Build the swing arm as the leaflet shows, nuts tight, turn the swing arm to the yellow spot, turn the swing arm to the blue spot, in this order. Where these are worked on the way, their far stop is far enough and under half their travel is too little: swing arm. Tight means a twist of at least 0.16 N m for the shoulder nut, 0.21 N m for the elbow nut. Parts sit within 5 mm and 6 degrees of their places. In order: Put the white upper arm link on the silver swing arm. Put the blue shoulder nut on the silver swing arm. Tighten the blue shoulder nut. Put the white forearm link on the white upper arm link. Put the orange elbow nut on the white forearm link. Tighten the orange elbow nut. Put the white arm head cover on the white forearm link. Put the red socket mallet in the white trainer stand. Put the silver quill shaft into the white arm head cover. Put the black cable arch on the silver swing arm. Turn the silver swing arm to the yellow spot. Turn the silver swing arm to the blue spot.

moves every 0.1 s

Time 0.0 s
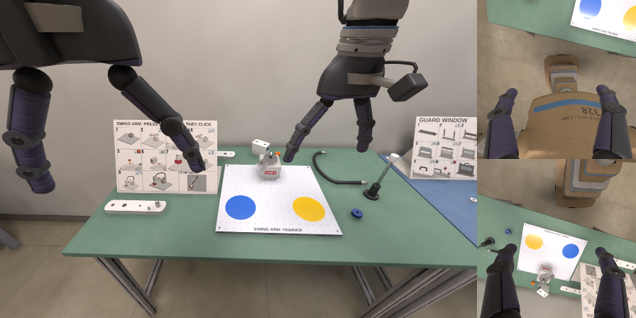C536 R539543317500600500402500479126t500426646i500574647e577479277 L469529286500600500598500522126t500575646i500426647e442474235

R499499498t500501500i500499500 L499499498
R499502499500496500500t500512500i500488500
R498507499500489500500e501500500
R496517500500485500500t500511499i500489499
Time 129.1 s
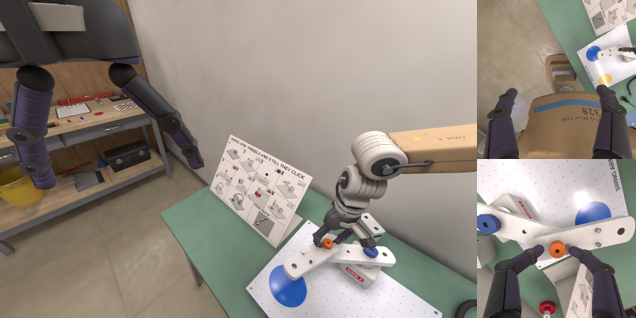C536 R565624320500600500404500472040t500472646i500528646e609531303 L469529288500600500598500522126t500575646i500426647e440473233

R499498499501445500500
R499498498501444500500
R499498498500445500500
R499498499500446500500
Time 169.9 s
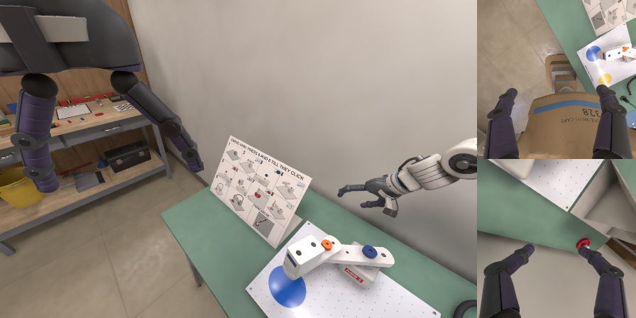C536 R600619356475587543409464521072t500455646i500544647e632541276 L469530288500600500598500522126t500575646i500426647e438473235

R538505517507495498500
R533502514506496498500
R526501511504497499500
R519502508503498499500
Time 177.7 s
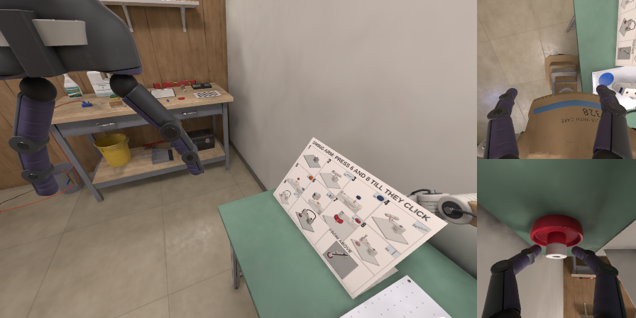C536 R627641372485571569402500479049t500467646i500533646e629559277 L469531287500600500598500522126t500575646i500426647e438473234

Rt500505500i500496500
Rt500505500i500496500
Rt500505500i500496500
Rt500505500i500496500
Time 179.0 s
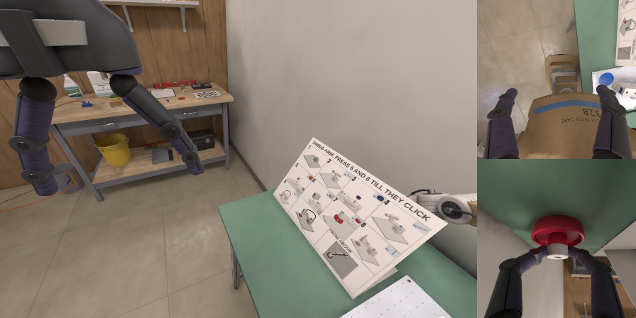C536 R627641372485571569402500479027t500480645i500523646e629559277 L469531287500600500598500522126t500575646i500426647e437473234

R500483498
R500473498500498500500
R499464499500495500500
R495458497500488500500
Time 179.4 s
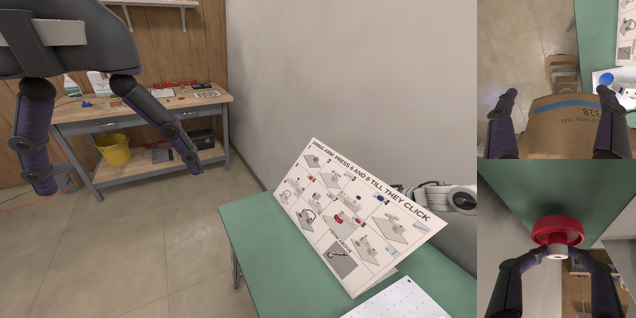C536 R628633372484571569403500477027t500480645i500523646e632554274 L469531287500600500598500522126t500575646i500426647e437473234

R490456494500482500500
R485456493500482500500
R480456495500485501500
R477455496500488501500
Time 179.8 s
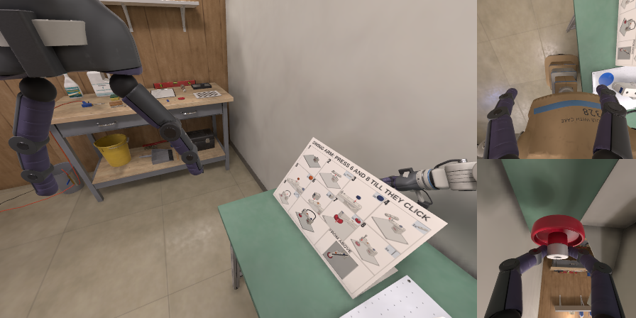C536 R621613370467571563411500453027t500480645i500523646e633548272 L469531287500600500598500522126t500575646i500426647e437473234

R476455497500491500500
R475455499500494500500
R476456503500496500500
R479457507
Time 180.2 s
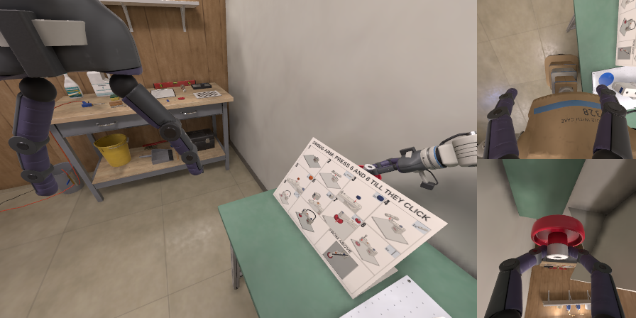C536 R612595371461571560416500446027t500480645i500523646e633544274 L469531287500600500598500522126t500575646i500426647e437473234

R482459510
R486466511
R488471509
R491477507500501500500
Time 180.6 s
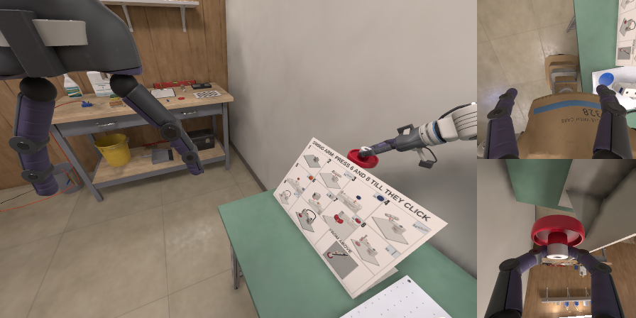C536 R606580375461571559417500445027t500480645i500523646e629542281 L469531287500600500598500522126t500575646i500426647e438473234

R494482505
R496489502
R498495499
hold
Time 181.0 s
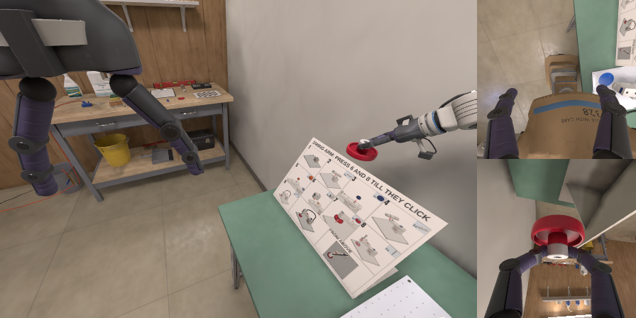C536 R605576377461571559416500446027t500480645i500523646e627540284 L469531287500600500598500522126t500575646i500426647e438473234

hold
hold
hold
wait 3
B500500499
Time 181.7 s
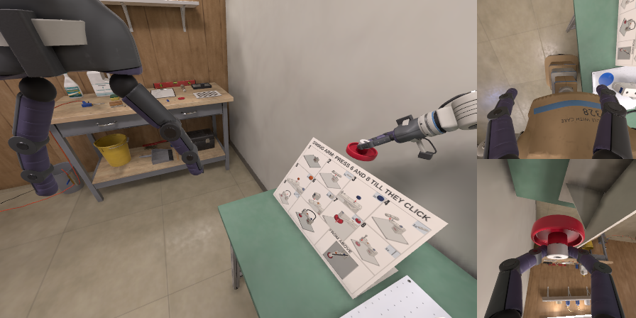C536 R605576377461571559416500446027t500480645i500523646e627540284 L469531287500600500598500522126t500575646i500426647e438473234

B500501494
B499502486
R498498497 B498503479
Ri500475490 B497505472
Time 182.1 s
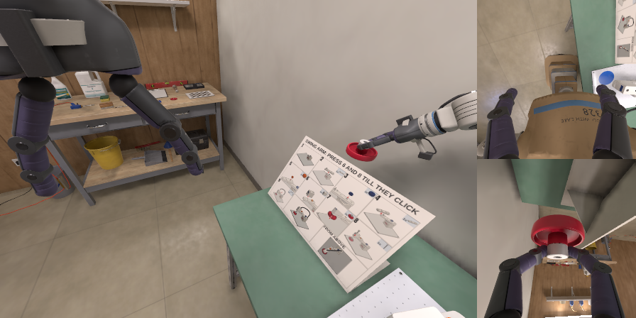C536 R604576377462571559416500446027t500480645i500523646e627540283 L469531287500600500598500522126t500575646i500426647e437473233

B497506465
B497506458
R499498499 B496507452
B495509445
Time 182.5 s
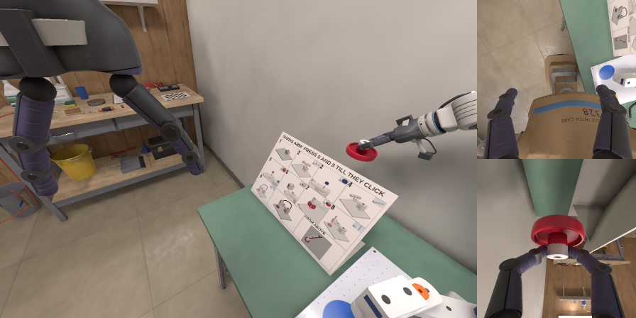C536 R605576377461571559416500446027t500480645i500523646e626540286 L469531287500600500598500522126t500575646i500426647e438473233

B495510440
B494510434
B494511430
B494512426
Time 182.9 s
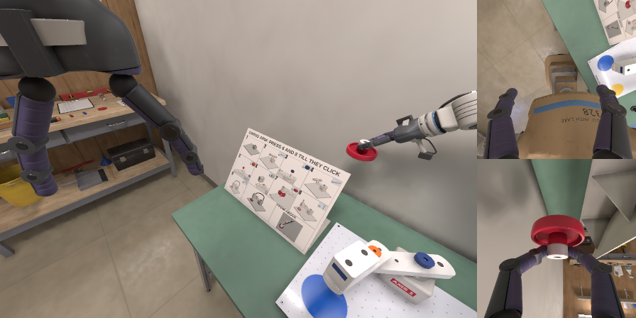C536 R604576377461571559416500446027t500480645i500523646e626540288 L469531287500600500598500522126t500575646i500426647e438473232

B494512423
B493512420
B493513418
B493514417
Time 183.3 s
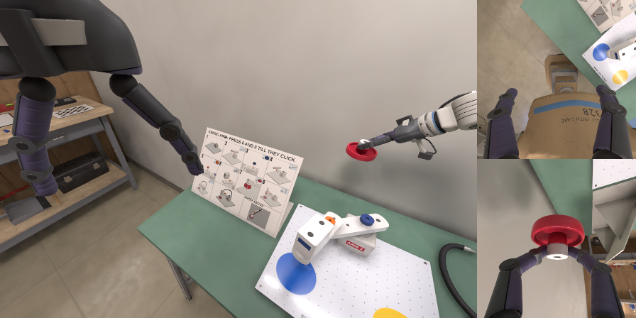C536 R604576377461571559416500446027t500480645i500523646e626540289 L469531287500600500598500522126t500575646i500426647e438473232

B493514414
B493513416
B494513417
B494514416
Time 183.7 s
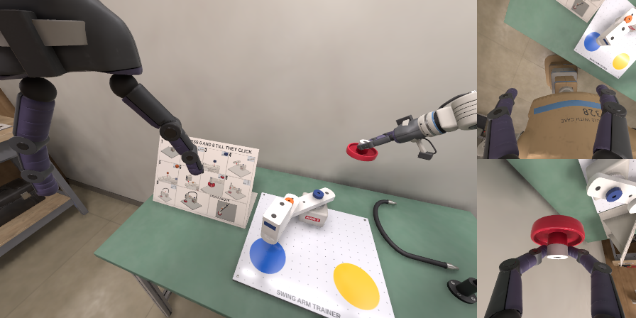C536 R605576377461571559416500446027t500480645i500523646e626540288 L469531287500600500598500522126t500575646i500426647e438473232

B493513420
B493512422
B494512425
B494512427
